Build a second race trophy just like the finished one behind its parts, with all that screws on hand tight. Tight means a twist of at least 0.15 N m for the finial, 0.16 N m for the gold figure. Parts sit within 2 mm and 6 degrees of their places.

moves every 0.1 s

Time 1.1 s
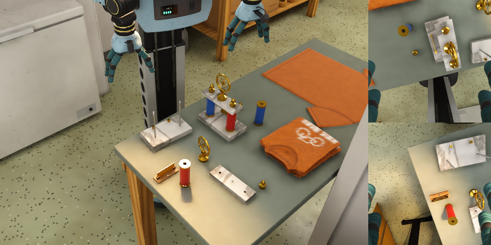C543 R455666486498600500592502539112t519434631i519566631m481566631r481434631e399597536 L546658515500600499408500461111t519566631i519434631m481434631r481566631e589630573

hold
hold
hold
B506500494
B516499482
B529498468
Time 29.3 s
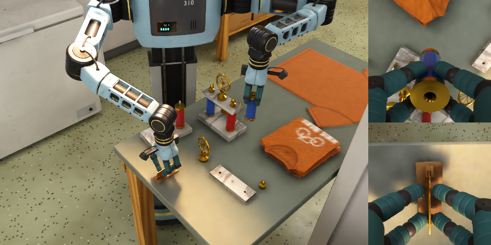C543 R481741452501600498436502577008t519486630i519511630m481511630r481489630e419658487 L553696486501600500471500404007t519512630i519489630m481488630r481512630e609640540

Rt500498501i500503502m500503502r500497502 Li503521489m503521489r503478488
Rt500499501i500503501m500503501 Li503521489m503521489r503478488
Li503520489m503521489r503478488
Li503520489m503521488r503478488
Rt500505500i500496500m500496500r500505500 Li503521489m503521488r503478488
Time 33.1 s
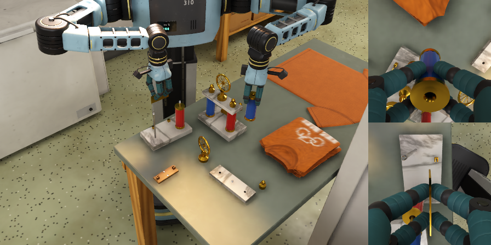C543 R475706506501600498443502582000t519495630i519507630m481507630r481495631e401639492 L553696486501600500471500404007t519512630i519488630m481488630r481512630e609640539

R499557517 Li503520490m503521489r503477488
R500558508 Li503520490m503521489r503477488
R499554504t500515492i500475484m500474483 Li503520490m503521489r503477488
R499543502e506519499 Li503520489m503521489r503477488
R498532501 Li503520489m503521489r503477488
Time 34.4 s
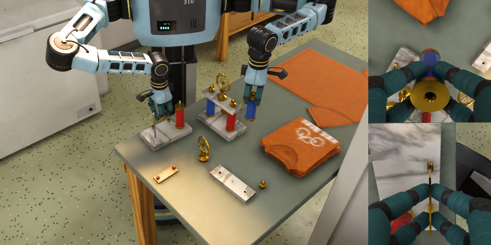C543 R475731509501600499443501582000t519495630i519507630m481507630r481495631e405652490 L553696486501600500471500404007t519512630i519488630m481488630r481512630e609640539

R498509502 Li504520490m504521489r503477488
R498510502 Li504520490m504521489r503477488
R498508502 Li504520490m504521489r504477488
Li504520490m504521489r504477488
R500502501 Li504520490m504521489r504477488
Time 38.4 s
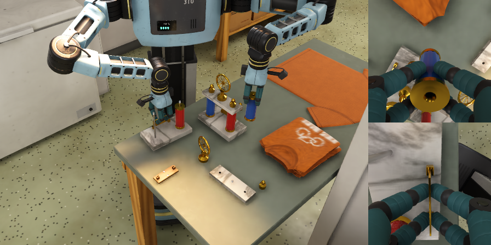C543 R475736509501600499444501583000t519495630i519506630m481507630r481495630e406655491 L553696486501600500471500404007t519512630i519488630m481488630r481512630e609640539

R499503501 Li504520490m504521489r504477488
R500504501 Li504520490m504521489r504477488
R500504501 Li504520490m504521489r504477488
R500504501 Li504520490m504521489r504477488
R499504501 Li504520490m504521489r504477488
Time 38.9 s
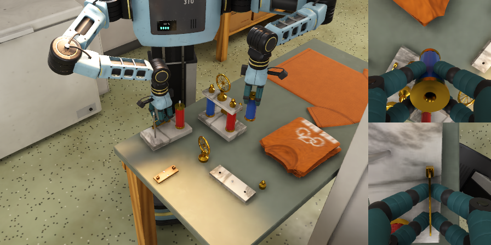C543 R475737509501600499444501583000t519495630i519506630m481507630r481495630e406656491 L553696486501600500471500404007t519512630i519488630m481488630r481512630e609640539

Li504520490m504521489r504477488
R499502500 Li504520490m504521489r504477488
Li504520490m504521489r504477488
Li504520490m504521489r504477488
R499502501 Li504520490m504521489r504477488
Li504520490m504521489r504477488
Li504520490m504521489r504477488
Rt500510495i500480488m500479488r500520488 Li504520490m504521489r504477488
Rt500503499i500493497m500493497r500507497 Li504520490m504521489r504477488
Rt500499500i500501500m500501500r500499500 Li504520490m504521489r504477488
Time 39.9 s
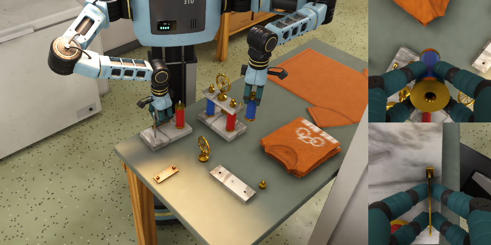C543 R475738509501600499444501583000t519494630i519507630m481507630r481494631e406656491 L553696486501600500471500404007t519512630i519488630m481488630r481512630e609640539

Rt500497500i500503500m500503500r500497500 Li504520490m504521489r504477488
Rt500495500i500505500m500505500r500495500 Li504520490m504521489r504477488
Rt500492500i500508500m500508500r500491500 Li504520490m504521489r504477488
Li504520490m504521489r504477488
Rm500504500 Li504520490m504521489r504477488
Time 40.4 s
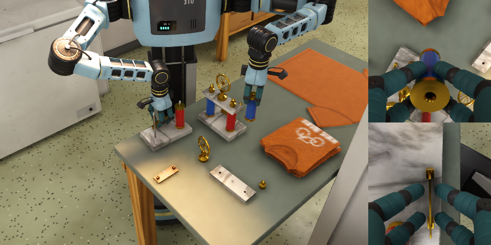C543 R475739509501600499444501583012t519486630i519514630m481515631r481486631e406657491 L553696486501600500471500404007t519512630i519488630m481488630r481512630e609640539

Rr500498500 Li504520490m504521489r504477488
Li504520490m504521489r504477488
Li504520490m504521489r504477488
Rt500499501i500500501 Li504520490m504521489r504477488
Li504520490m504521489r504477487
Lt498488495i504520490m504521489r504477487
Li504520490m504521489r504477488
R500494500 L496497500i504520490m504521489r504477488
R500484500 L490491498500499500500i504520490m504521489r504477488
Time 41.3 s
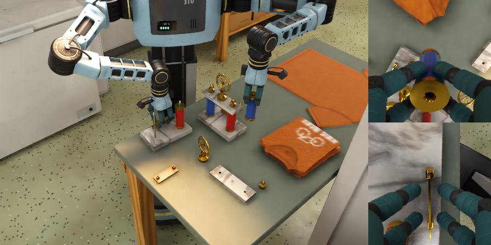C543 R475738509501600499444501583017t519483631i519516631m481516631r481484631e406656491 L553696486501600500471500404007t519512630i519488630m481488630r481512630e609640539

R500469500 L480484496500498500500i504520490m504521489r504477488
R500454501 L468477494500497500500i504520490m504521489r504477488
R500443502e493470499 L458476493500496500500i504520490m504521489r504477488
R499437502 L450479494500496500500i504520490m504521489r504477488e471489464
R498435500 L446485495500496500500i504520490m504521489r504477488
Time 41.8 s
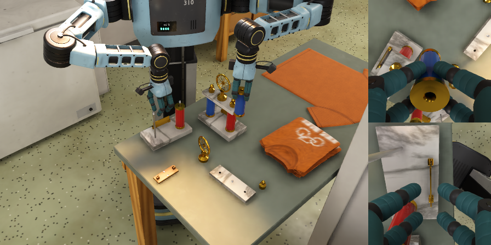C543 R475721509501600499444502583016t519483631i519516631m481516631r481484631e403648491 L541689483501600500475500403007t519512630i519488630m481488630r481512630e602637530

R497434498 L444489497500496500500i504520490m504521489r504477488
R491441490t500498500i500502500m500503501r500497500 L444493499i504520490m504521489r504477488
R482450479500499500500 L444494501499497501500i504520490m504521489r504477488
R471463468t500495500i500505500m500505500r500495500 L444496504499497501500i504520490m504521489r504477488
R463475459500498500500m500504500 L444497506499496501500i504520490m504521489r504477488
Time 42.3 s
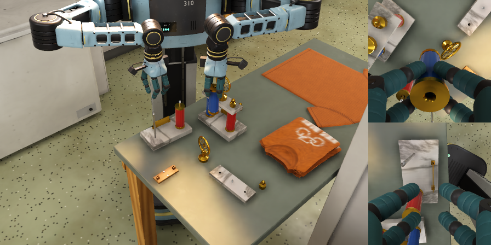C543 R470698503501600498443502582021t519481631i519518631m481519631r481481631e395637496 L519685482501600500480500402007t519512630i519488630m481488630r481512630e587633516

R458484455t500495500i500506500m500506500r500494500 L444499508i504520490m504521489r504477488
R456489453500498501500m500504500r500496500 L444501510500497500500i504520490m504521489r504477488
R456492452t500495500i500506500m500506500r500494500e472502526 L444502511500497500500i504520490m504521489r504477488
R456493452500498501500m500504500 L445503512i504520490m504521489r504477488
R456493452t500494500i500506500m500506500r500494500 L446503512500498501500i504520490m504521489r504477488
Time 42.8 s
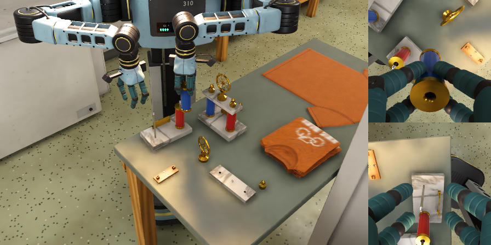C543 R453694484501600499441501581036t519474631i519526632m481526631r481474631e381638507 L496686486502600500484501401007t519512630i519488630m481488630r481512630e569632507

R456493453m500504500 L446504511499498501500i504520490m504521489r504477488
R457493456499499501500t500495500i500505500m500505500r500495500 L449504511499497501500i504520490m504521489r504477488
R461494460499498501500 L453503510i504520490m504521489r504477488
R467494466t500497500i500503500m500503500r500497500 L461502509500498501500i504520490m504521489r504477488
R475495473m500502500 L471501508i504520490m504521489r504477488
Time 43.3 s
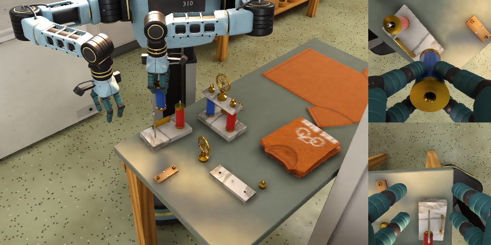C543 R437691466502600500440501580048t519468631i519532631m481531631r481468631e377639512 L475687489502600500487500401007t519512630i519488630m481488630r481512630e550631504

R483497482 L481501506i504520490m504521489r504477488
R491498490 L490500504499499501500i504520490m504521489r504477488
Li504520490m504521489r504477488
Li504520490m504521489r504477488
Li504520490m504521489r504477488
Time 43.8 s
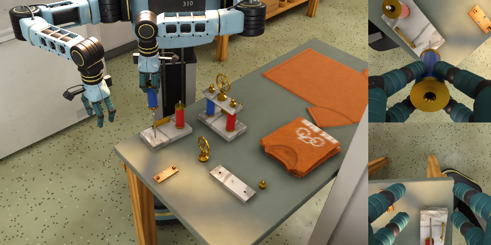C543 R432690461501600499439501579049t519467631i519533631m481532631r481468631e376640512 L470687491501600500488500401007t519512630i519488630m481488630r481512630e546632504

Li504520490m504521489r504477488
Li504520490m504521489r504477488
Li504520490m504521489r504477488
R502499502 L502500501i504520490m504521489r504477488
R503499502 L503500502i504520490m504521489r504477488
Li504520490m504521489r504477488
Li504520490m504521489r504477488
L501499501i504520490m504521489r504477488
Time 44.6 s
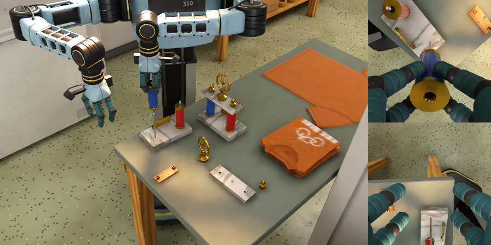C543 R433690462501600499439501579049t519467631i519533631m481532631r481468631e377640512 L470688491501600500488500401007t519512630i519488630m481488630r481512630e546632504

Li504520490m504521489r504477488
Li504520490m504521489r504477488
L501500501i504520490m504521489r504477488
L501504501i504520490m504521489r504477488
L501508501501500501500i504520490m504521489r504477488
L501511501i504520490m504521489r504477488
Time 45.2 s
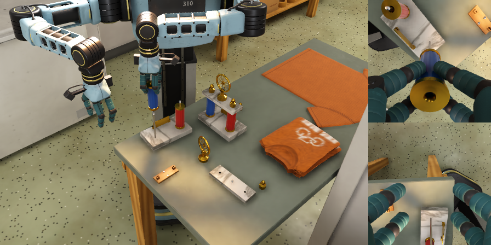C543 R433690462501600499439501579049t519467631i519533631m481532631r481468631e377640512 L470689490501600500488500401007t519512630i519488630m481488630r481512630e546632504

L501512501i504520490m504521489r504477488
L501512501i504520490m504521489r504477488
L501511502i504520490m504521489r504477488
L501511502i504520490m504521489r504477488
L501512502i504520490m504521489r504477488
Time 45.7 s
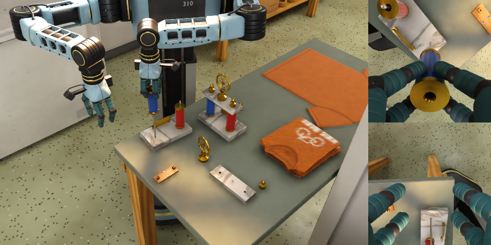C543 R433690461501600499439501579049t519467631i519533631m481532631r481468631e377640512 L470693490500600501488501401007t519512630i519488630m481488630r481512630e546635503

L501515501i504520490m504521489r504477488
L501518501i504520490m504521489r504477488
L500522501i504520490m504521489r504477488
L500525501i504520490m504521489r504477488
L500528501i504520490m504521489r504477488
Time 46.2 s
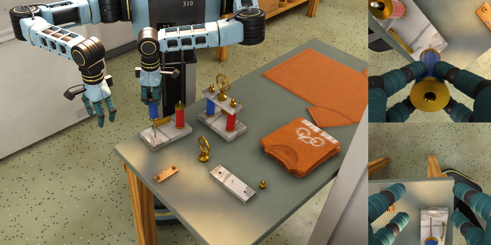C543 R433690461501600499439501579049t519467631i519533631m481532631r481468631e377640512 L470701490500600501488501401007t519512630i519488630m481488630r481512630e546638503

L500529501i504520490m504521489r504477488
L501527501i504520490m504521489r504477488
L502525501i504520490m504521489r504477488
L502520501i504520490m504521489r504477488
L502515501i504520490m504521489r504477488
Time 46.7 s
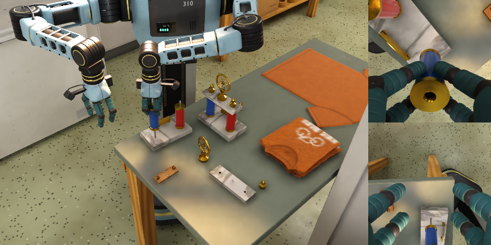C543 R433690461501600499439501579049t519467631i519533631m481532631r481468631e377640512 L470712490500600501488501401007t519512630i519488630m481488630r481512630e545643502

L501509502i504520490m504521489r504477488
Li504520490m504521489r504477488
Li504520490m504521489r504477488
Li504520490m504521489r504477488
L501499501i504520490m504521489r504477488
Li504520490m504521489r504477488
L501500501i504520490m504521489r504477488
L501503501i504520490m504521489r504477488
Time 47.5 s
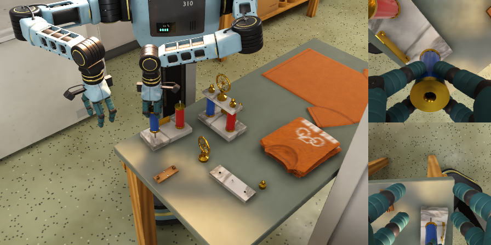C543 R433690461501600499439501579049t519467631i519533631m481532631r481468631e377640512 L470715490500600501488501401007t519512630i519488630m481488630r481512630e545644502

L501506501i504520490m504521489r504478488
L501509501i504520490m504521489r504478488
L501510501i504520490m504521489r504477488
L501511501i504520490m504521489r504477488
L501511501i504520490m504521489r504478488
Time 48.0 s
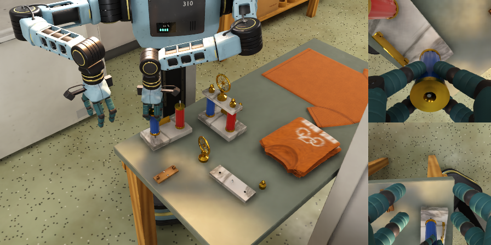C543 R433690461501600499439501579049t519467631i519533631m481532631r481468631e377640512 L470718490500600501488501401007t519512630i519488630m481488630r481512630e545646502

L502512501i504520490m504521489r504478488
L502512502i504520490m504521489r504478488
L502511501i504520489m504521489r504478488
L501509501i504520489m504521489r504478488
L501507501i504520490m504521489r504478488
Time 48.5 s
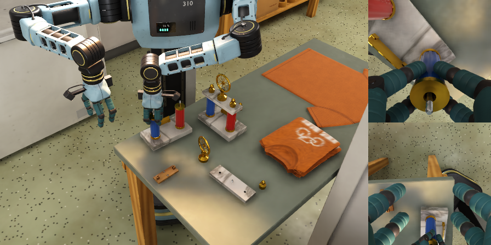C543 R433690462501600499439501579049t519467631i519533631m481532631r481468631e377640512 L470723490500600501488501401007t519512630i519489630m481488630r481512630e545648502

L501505501i504520490m504521489r504478488
L501504501i504520490m504521489r504478488
Li504520490m504521489r504478488
Li504520490m504521489r504478488
Li504520490m504521489r504478488
Li504520490m504521489r504478488
Li504520490m504521489r504478488
Li504520490m504521489r504478488
Lt499491497i503516493m503516493r503483492
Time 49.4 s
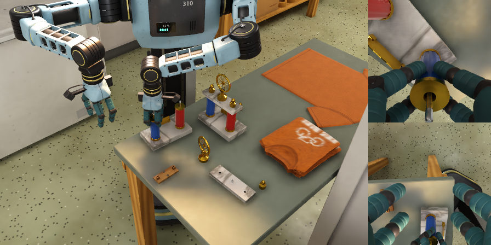C543 R433690462501600499439501579049t519467631i519533631m481532631r481468631e377640512 L470725490500600501488501401007t519512630i519488630m481488630r481512630e544649502

Lt500497499i501505498m501506498r501494498
Lt500501500i500499500m500499500r500501500
Lt500503500i500497500m500497500r500503500
Lt499505500i500496500m500495500r500505500
Lt499518500i500483500m500483500r500517500
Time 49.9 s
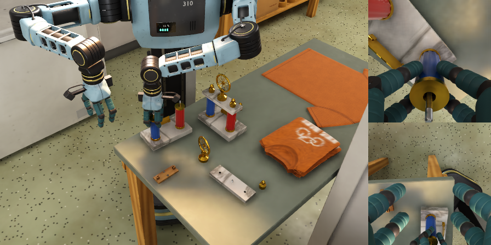C543 R433690461501600499439501579049t519467631i519533631m481532631r481468631e377640512 L470725490500600501488501401016t519516630i519484630m481484630r481517630e544649502

L501500502t499520500i500481500m500481500r500519500
Lt500513500i500485500r500513500
Lt500503500i500495500m500495500r500504500
hold
Lt500498501m500502501
hold
Li500501500m500501500
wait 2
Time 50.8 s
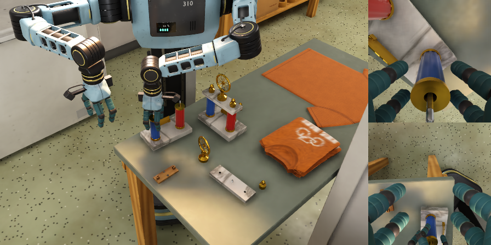C543 R433690461501600499439501579049t519467631i519533631m481532631r481468631e377640512 L470725490500600501488501401044t518530631i519470631m481470631r481530631e544649502

L501489501
L501477501
L501460501
L503448500500501500500t500502499i500499500m500498500r500501500
L512447494500504500500
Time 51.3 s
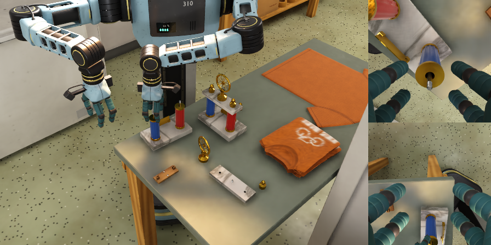C543 R433690461501600499439501579049t519467631i519533631m481532631r481468631e377640512 L471712490500600500488500401045t518531631i519470631m481469631r481531631e546644502

L524454485500508500500t500504500i500496501m500496501r500504501
L537471475500512499500i500496500m500497500
L547486466500515499500t500505500i500495500m500495500r500505500
L552497463500516499500t500503500i500496500r500504500
L553501462500517500500t500505500i500495500m500495500r500505500
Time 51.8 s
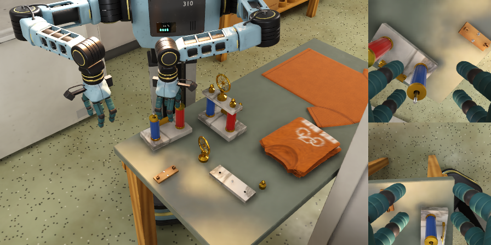C543 R433690461501600499439501579049t519467631i519533631m481532631r481468631e377640512 L486703479500600500471500404056t518536631i519464631m481464631r481536631e558639503

L551503463500517500500t500503500
L550504464500517500500t500505500i500495500m500495500r500505500
L549504464499516499500t500503500
L550505463499516499500t500504500i500495500m500495500r500505500
L550509463499516499500
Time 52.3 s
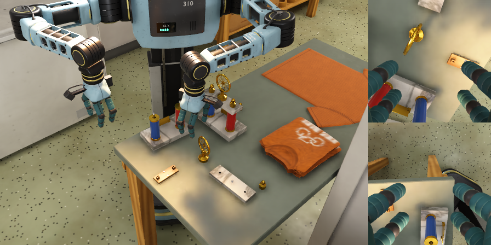C543 R433690462501600499439501579049t519467631i519533631m481532631r481468631e376640512 L506705463500600500449501414068t518542631i519458631m481458631r481542631e569641506

L550515463499515500500t500503500i500496500m500496500r500504500
L548522465499514500500
L546528466499513500500t500503500i500497500m500497500r500503500
L546532468499513500500
L545536471499512499500t500502500i500498500m500498500r500502500
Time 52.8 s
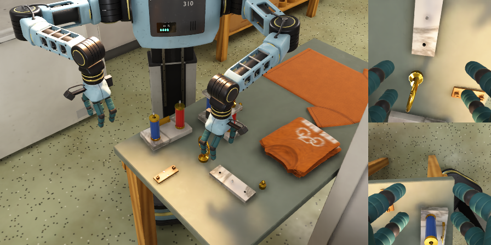C543 R433690461501600499439501579049t519467631i519533631m481532631r481468631e376640512 L524715449500600501434500425075t518546631i519454631m481454631r481546631e574646507

L542541473499511499500
L537545476499509499500t500501500
L525549483499506500500
L514548491
L505541498
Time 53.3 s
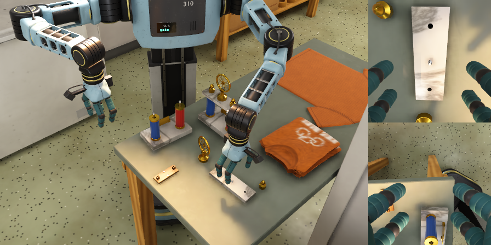C543 R433690461501600499439501579049t519467631i519533631m481532631r481468631e376640512 L536733441500600501426501432077t518547631i519454631m481454631r481546631e571656507

L501532501
L500519502498500500500
hold
hold
hold
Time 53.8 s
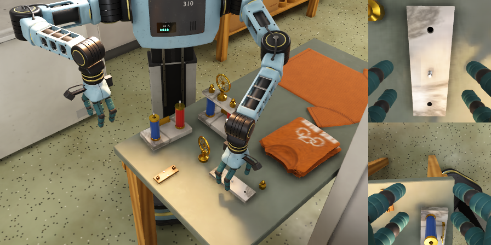C543 R433690462501600499439501579049t519467631i519533631m481532631r481468631e376640512 L536740441500600500426500432077t518547631i519454631m481454631r481546631e570660507

L500500501
hold
hold
hold
L501504502t500497500i500504500m500504500r500496500
L501508502t500493500i500511500m500511500r500489500
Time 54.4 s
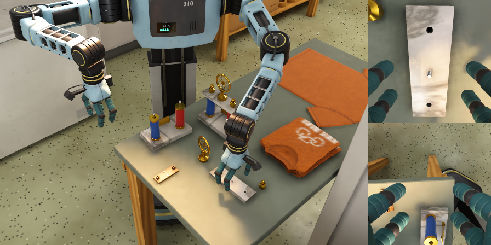C543 R433690462501600499439501579049t519467631i519533631m481532631r481468631e376640512 L536740441500600499426500432074t518545631i519455631m481455631r481545631e569660507

L500513502t500497500i500504500m500504500r500497500
L500514501t500492500i500512500m500512500r500489500
L500513501t500497500i500504500m500504500r500496500
L501511501t500492500i500511499m500511499r500489499
L501507501t500501500i500497500m500497500r500503500
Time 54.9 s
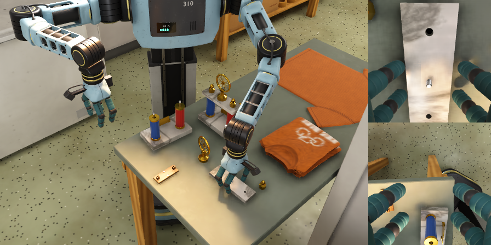C543 R433690461501600499439501579049t519467631i519533631m481532631r481468631e376640512 L536746441500600500426500432053t518536631i519467631m481467631r481533631e567663507

L501505501t500501500m500495500
Lt500503500i500493500m500493500r500506500
Li500497500m500497500
hold
L501499502
hold
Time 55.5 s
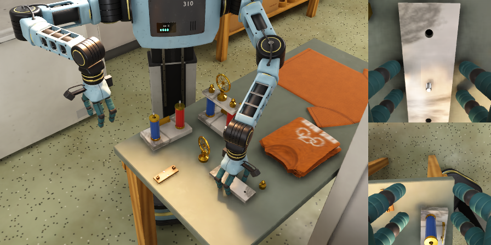C543 R433690461501600499439501579049t519467631i519533631m481532631r481468631e376640512 L536747441500600499426500432061t518539631i519461631m481461631r481539631e566664507

hold
L501500502t500497500i500504500m500504500r500496500
L502500503t500491499i500513499m500513499r500487499
Lt500495500i500505500m500505500r500495500
Lt500495500i500505500m500505500r500495500
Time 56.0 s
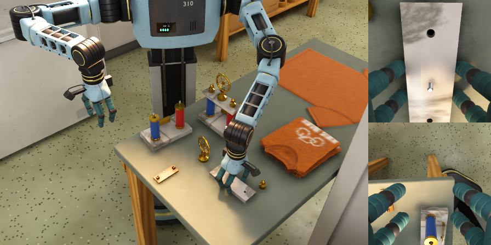C543 R433690461501600499439501579049t519467631i519533631m481532631r481468631e376640512 L536747441500600499426500432049t518534631i519468631m481468631r481533631e567664507

Lt500496500i500507499m500507499r500493499
Lt500486497i500521495m500521495r500478495
Lt500478493i500533488m500533488r500465488
Lt500475493i500536487m500535487r500462486
Lt500477493i500535486m500535486
Lr500464486
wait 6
L501497502
L501495502
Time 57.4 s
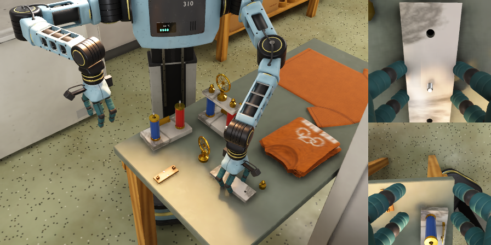C543 R433690461501600499439501579049t519467631i519533631m481532631r481468631e376640512 L536747442500600500426500432045t518531630i519470631m481470631r481531631e567664507

L501492502
L500489502
L500486502
L500483502
L500481501
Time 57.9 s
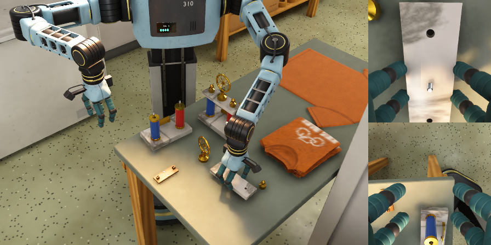C543 R433690461501600499439501579049t519467631i519533631m481532631r481468631e376640512 L536743442500600499426500432045t518531630i519470631m481470631r481531631e569662507

L500482501
L500486501
hold
hold
hold
hold
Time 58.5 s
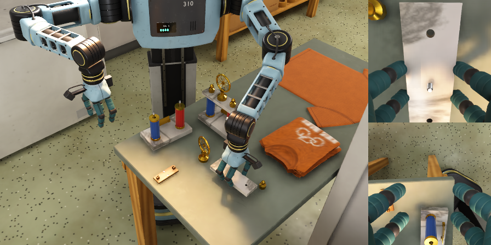C543 R433690461501600499439501579049t519467631i519533631m481532631r481468631e376640512 L536739442500600499426500432045t518531630i519470631m481470631r481531631e571659507

L500489501500498500500
L499478501500496500500
L498462502500493500500
L497450503500490500500
L495442507500487500500
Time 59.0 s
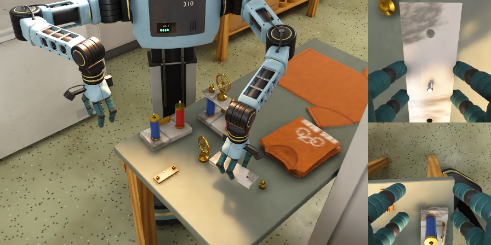C543 R433690461501600499439501579049t519467631i519533631m481532631r481468631e376640512 L535727442501600499432500427045t518531630i519470631m481470631r481531631e573655507

L491441510500484500500
L486446515500481500500
L481455520501479500500e504476501
Re501500498 L475465525501478500500
L471474529501478500500
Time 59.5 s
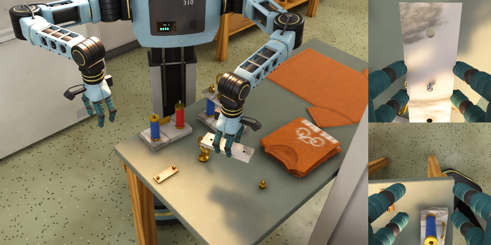C543 R433690461501600499439501579049t519467631i519533631m481532631r481468631e376639512 L529709448501600499454500411045t518531630i519470631m481470631r481531631e577645509

L470482531501477500500
L469485532501477500500
L468488532501477501500
L467488533500477501500e493491498
Re501500499 L467488532500477500500
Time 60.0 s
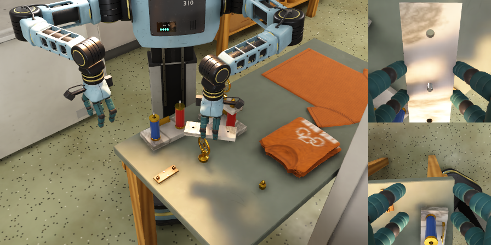C543 R433690461501600499439501579049t519467631i519533631m481532631r481468631e376640512 L516704460501600499484499401045t518531630i519470631m481470631r481531631e577641509

L467488533501477500500
L466488533501477500500
L466490535501477501500
L466492537500477501500
L466492539500477501500
